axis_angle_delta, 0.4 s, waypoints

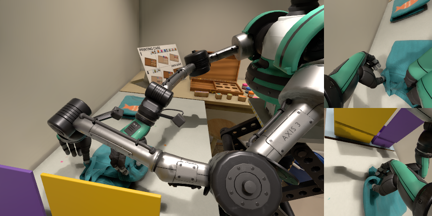R 451 266 60, 0 0 -100, 60 80 0, 30, tips 15 24 124, 21 69 125, 4 69 126, -12 68 121, -27 70 109. L 605 264 61, 0 0 -100, -70 71 0, 30, tips 16 -23 124, 21 -69 125, 4 -67 125, -12 -67 121, -27 -69 109. Base. Camera 307 592 438, 17 -87 -47, -98 -22 5

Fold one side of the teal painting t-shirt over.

right position: -0.3 -1.9 4.4; rotation: 0.05 -0.06 1.00 2.7; gripper: 2.8; thumb: 0.0 0.1 0.0; index: 0.0 -0.1 0.0; middle: 0.0 0.0 0.0; ring: 0.0 0.1 0.0; little: 0.0 0.1 0.0
left position: -0.7 0.5 4.4; rotation: -0.06 0.02 -1.00 4.5; gripper: 2.9; thumb: 0.0 -0.2 0.0; index: 0.0 0.1 0.0; middle: 0.0 -0.2 0.0; ring: 0.0 -0.2 0.0; little: 0.0 -0.2 0.0
